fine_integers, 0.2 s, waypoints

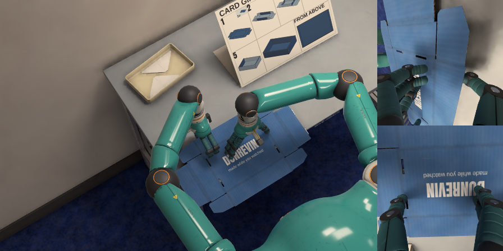R 491 -73 39, 0 0 -100, -1 100 0, 126, tips 0 -75 145, 12 74 147, -12 74 147. L 553 47 30, -29 0 -96, 96 0 -29, 43, tips 0 31 130, 12 -29 130, -12 -29 130. Base. Camera -219 395 1676, 46 -18 -87, -52 -85 -10
49099,-7300,3901,152,-31380,-45,12610,0,-7522,14544,1151,7361,14672,-1151,7402,14680,55343,4724,2961,-20607,-20649,3022,4308,0,3104,12959,1151,-2915,13044,-1151,-2915,13044,0,0,0

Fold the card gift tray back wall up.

49334,-7298,2417,137,-31452,-46,12610,0,-7525,14540,1152,7351,14694,-1152,7381,14690,55333,4710,3008,-20609,-20651,3025,4312,0,3143,12960,1151,-2944,13054,-1152,-2943,13054,-5,2,-1
